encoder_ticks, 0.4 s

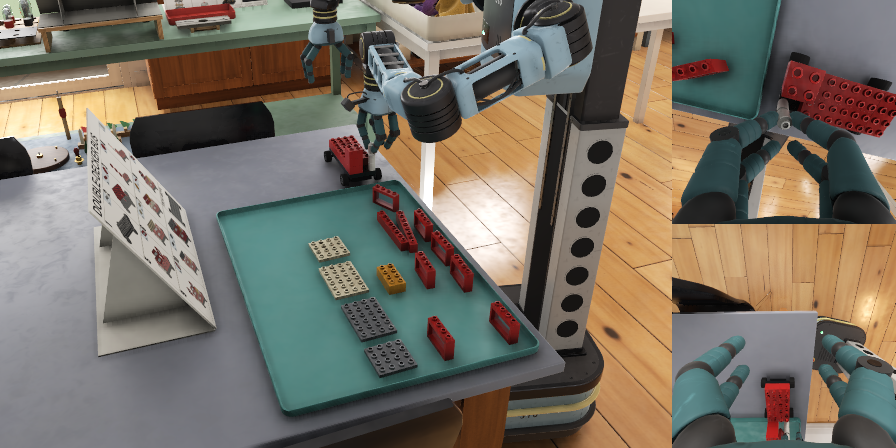R joints 64 61 -59 107 -100 101 30, 459 -282 921, 0 1 -100, -98 -21 0, 80, tips 19 -48 131, 19 48 131, -19 48 131, -19 -48 131. L joints 69 22 -82 110 -109 96 23, 372 13 852, 0 0 -100, 46 -89 0, 8, tips 18 12 131, 19 -12 131, -19 -12 131, -19 12 131. Torso joints 655. Base. Camera 574 1417 1510, -6 -85 -52, -100 9 -3
2773,2736,1382,3268,914,3199,2387,80,19,-48,131,19,48,131,-19,48,131,-19,-48,131,2833,2302,1110,3299,812,3137,2305,8,18,12,131,19,-12,131,-19,-12,131,-19,12,131,655,0,0,2048

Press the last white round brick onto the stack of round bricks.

2773,2736,1382,3267,914,3199,2387,80,19,-48,131,19,49,131,-19,49,131,-19,-49,131,2829,2304,1106,3298,808,3132,2303,7,18,12,131,19,-11,131,-19,-11,131,-19,11,131,655,0,0,2048
